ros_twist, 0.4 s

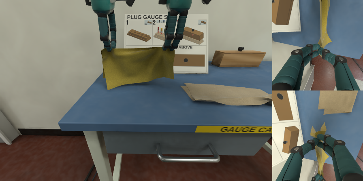R 563 -102 1007, 27 0 -96, -96 1 -27, 0, tips 0 -5 146, 12 7 147, -12 4 146. L 570 87 1005, 28 3 -96, -96 0 -28, 0, tips 0 9 145, 12 -2 145, -12 -3 147. Base. Head 0 29. Camera 198 0 1042, 88 0 -48, 0 -100 0

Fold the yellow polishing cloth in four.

right_twist: {linear: {x: 0.033, y: -0.001, z: -0.003}, angular: {x: 0.02, y: -0.53, z: -0.02}}
right_gripper: {position: 0.000}
right_thumb: {thumb_x: 0.000, thumb_y: 0.000, thumb_z: 0.000}
right_index: {index_x: 0.000, index_y: 0.000, index_z: 0.000}
right_middle: {middle_x: 0.000, middle_y: 0.000, middle_z: 0.000}
left_twist: {linear: {x: 0.026, y: 0.000, z: 0.001}, angular: {x: -0.02, y: -0.53, z: -0.01}}
left_gripper: {position: 0.000}
left_thumb: {thumb_x: 0.000, thumb_y: 0.000, thumb_z: 0.000}
left_index: {index_x: 0.000, index_y: 0.000, index_z: 0.000}
left_middle: {middle_x: 0.000, middle_y: 0.000, middle_z: 0.000}
cmd_vel: {linear: {x: 0.000, y: 0.000}, angular: {z: 0.000}}
head: {pan: 0.00, tilt: 0.00}
